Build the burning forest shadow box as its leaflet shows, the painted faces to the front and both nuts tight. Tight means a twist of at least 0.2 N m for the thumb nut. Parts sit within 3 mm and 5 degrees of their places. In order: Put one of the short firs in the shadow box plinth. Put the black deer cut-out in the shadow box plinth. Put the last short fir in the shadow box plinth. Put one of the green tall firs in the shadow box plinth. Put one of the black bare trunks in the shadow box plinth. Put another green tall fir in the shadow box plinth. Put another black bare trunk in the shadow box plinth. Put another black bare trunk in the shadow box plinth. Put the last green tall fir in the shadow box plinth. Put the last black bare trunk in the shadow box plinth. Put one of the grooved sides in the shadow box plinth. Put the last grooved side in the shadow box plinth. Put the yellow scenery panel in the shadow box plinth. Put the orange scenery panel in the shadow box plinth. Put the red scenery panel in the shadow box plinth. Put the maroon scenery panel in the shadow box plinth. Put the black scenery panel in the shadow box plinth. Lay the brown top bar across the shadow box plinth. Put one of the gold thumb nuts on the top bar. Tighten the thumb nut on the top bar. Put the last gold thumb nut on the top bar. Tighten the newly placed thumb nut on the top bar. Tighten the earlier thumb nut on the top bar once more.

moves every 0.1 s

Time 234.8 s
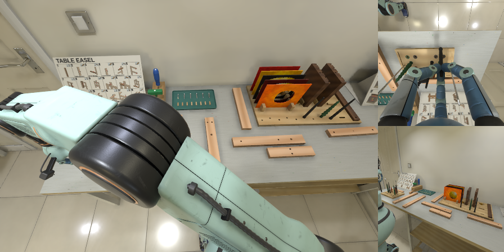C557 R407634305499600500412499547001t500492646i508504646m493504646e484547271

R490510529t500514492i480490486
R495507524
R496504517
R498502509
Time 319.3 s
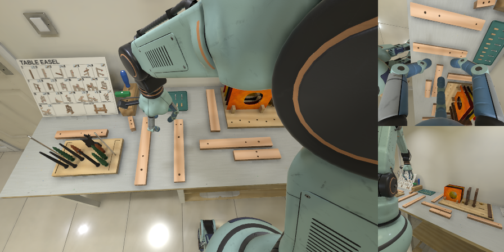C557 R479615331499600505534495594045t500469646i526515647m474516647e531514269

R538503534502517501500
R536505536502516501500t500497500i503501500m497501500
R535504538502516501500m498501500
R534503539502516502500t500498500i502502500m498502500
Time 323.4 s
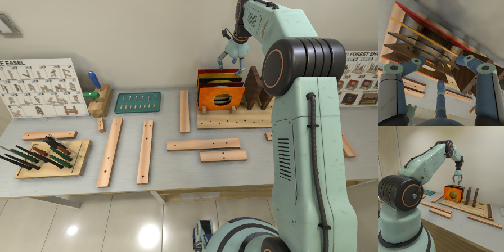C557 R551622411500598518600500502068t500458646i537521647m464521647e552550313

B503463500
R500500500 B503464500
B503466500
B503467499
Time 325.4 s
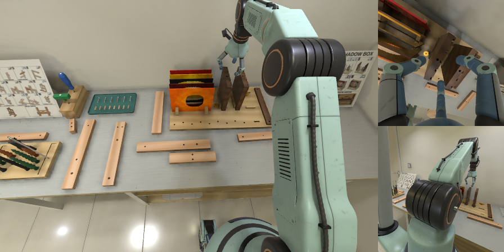C557 R551622411500598518600500502068t500458646i537521647m464521647e552550313

R500504500
R501508500
R502511500
R503514501
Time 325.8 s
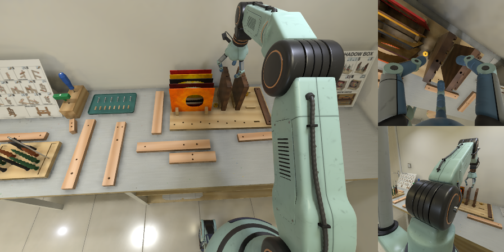C557 R551626411500598518600500502068t500458646i537521647m464521647e552551314

R503516501
R502517501
R500517501
R500518499
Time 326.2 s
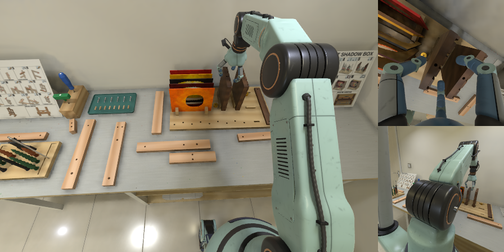C557 R552633411500598517600500502068t500458646i537521647m464521647e552553315

R499518499
R500514499
R500511500
R500508500
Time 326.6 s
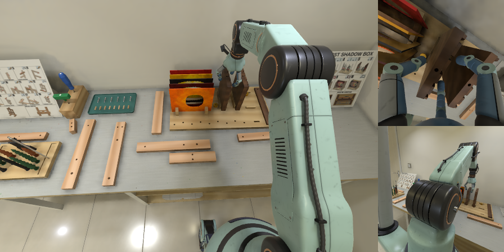C557 R552639411500598517600500502068t500458646i537521647m464521647e552554316

R499505500
R499502500
hold
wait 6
Rt500505500i495497500m505497500
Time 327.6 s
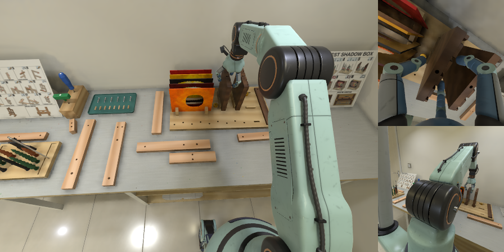C557 R552640411500598518600500502068t500458646i537521647m464521647e552555316

hold
Rt500505500
Rt500505500i495497500m505497500
Rt500502500i498499500m501499500
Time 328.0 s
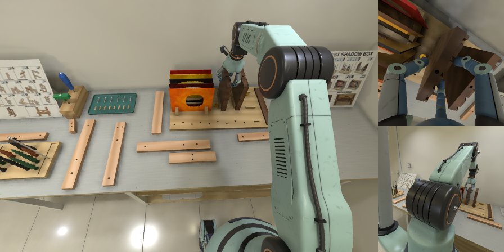C557 R552640411500598518600500502056t500464647i532518647m469518647e552555316

Rt500507498i491495497m509495497
Rt500502500i498499500m502499500
Rt500506498i491495497m509495497
Rt500501501i499500501m501500501
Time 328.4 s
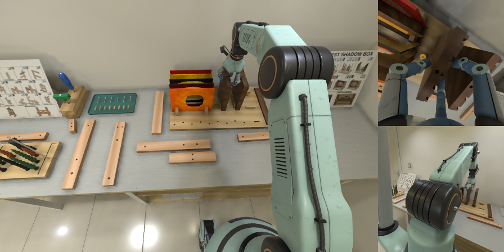C557 R552640411500598518600500502042t500470645i524514645m476514645e552555316

Rt500503501i497498501m503499501
Rt500502501i499499501m502499501
Rt500504501i497498501
Rt500505500i496498500m504497500
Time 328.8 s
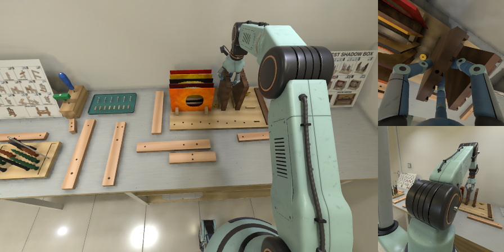C557 R552640411500598518600500502036t500473647i523513647m478513646e552555316

Rt500505500i496498500m504498500
Rt500501500i495497500
Ri500499500m504497500
Ri501500500m504497500
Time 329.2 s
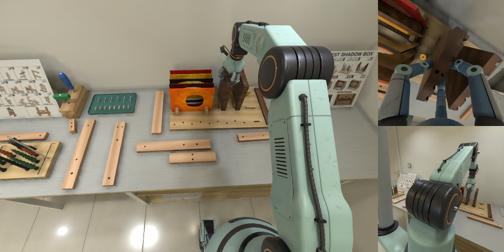C557 R552640411500598518600500502031t500474647i520512647m482511647e552555316

Rm504497500
Rm505497500
Rm505496500
Rm505496499
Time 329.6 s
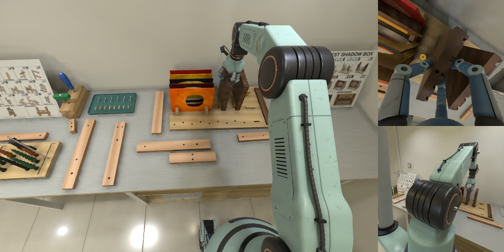C557 R552640411500598518600500502030t500473647i521512647m485510648e552555316

Rm506495499
R500500500m506495499
R500498500m506494499
R500496500m506494498
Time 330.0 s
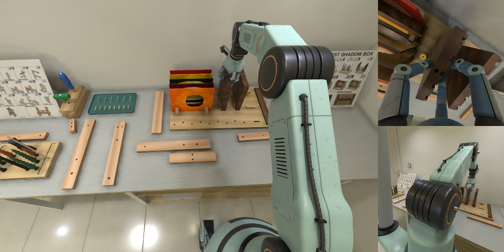C557 R552640411500598518600500502028t500472648i521512647m489509648e552555316

R500493500m507494498
R500490499m507494499
R500488499t500510496i491495496m509492494
R500487499t500522491i477487487m521484482
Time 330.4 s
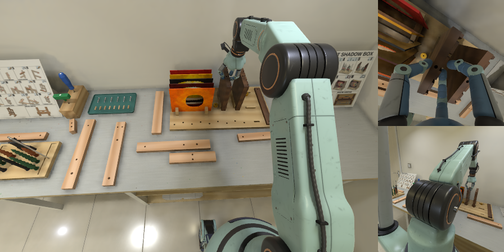C557 R552636410500598518600499502021t500472647i517510645m496508647e552553315

R500488500t500532483i467481476m530478468
R500489500t500533482m528476469
R500491499i474484479m526478472
R500492498
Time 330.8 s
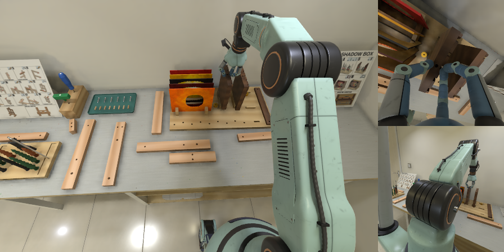C557 R552632410500598518600499502014t500474647i511508642m501506643e552552314

R499494499
R499496499
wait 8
R500499500
R500500500
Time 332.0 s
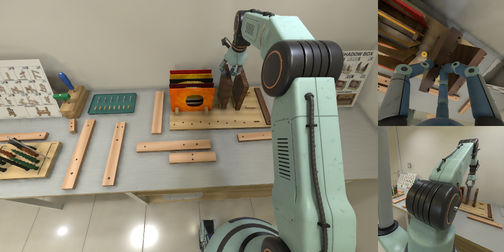C557 R552631410501598518600499502014t500474647i511508642m501506643e552551314

R500501499
R500501499
R500501500
R500502500
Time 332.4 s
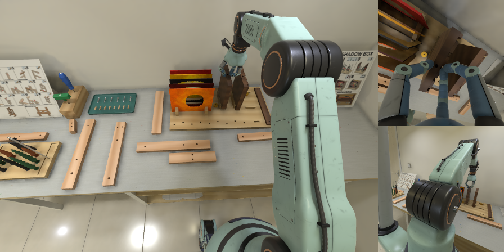C557 R552632410501598518600499502014t500475647i511508642m501506643e552551314

R500503500
R500502499
R499503499500499501500
R499503500
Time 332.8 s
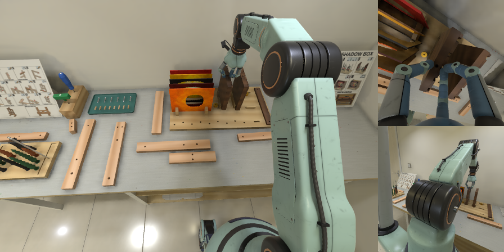C557 R552633410500598517600499502014t500475647i511508642m501507643e552552314

R500504500500500501500
R500499499t500525486
R500499500500500500500t500516491i474489481m525486475
hold
